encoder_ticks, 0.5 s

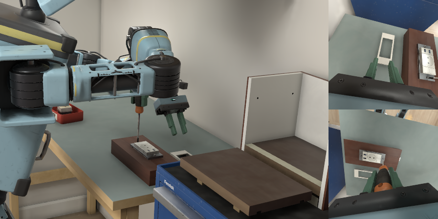R joints 109 4 -82 94 -89 98 -125, 407 58 206, 1 1 -100, -56 83 0, 33. L joints 82 34 -69 85 -89 60 -39, 560 77 85, 12 -63 -77, -98 -18 0, 30. Torso joints 470. Base. Camera -88 -1563 728, 32 90 -31, 95 -32 5
3291,2096,1116,3114,1035,3161,631,33,2978,2432,1262,3018,1039,2736,1609,30,470,0,0,2048

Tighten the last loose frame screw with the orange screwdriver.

3290,2089,1098,3105,1034,3150,1367,0,2976,2430,1261,3013,1040,2735,1606,30,471,0,0,2048
